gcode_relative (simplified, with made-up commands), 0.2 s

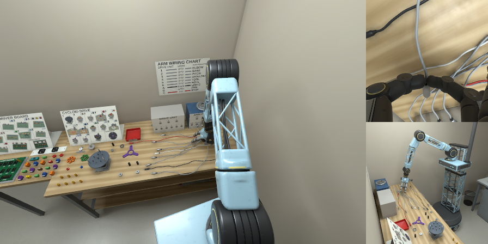R 676 -248 73, 9 -13 -99, 62 79 -4, 0, tips 0 -14 158, 30 117 163, 0 9 160, -30 117 163. Base. Camera 17 179 1075, 67 -22 -71, -31 -95 0

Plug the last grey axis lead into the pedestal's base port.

G91 G1 X24.1 Y15.9 Z-1.4 A-0.8 B0.5 C7.8 S0.0
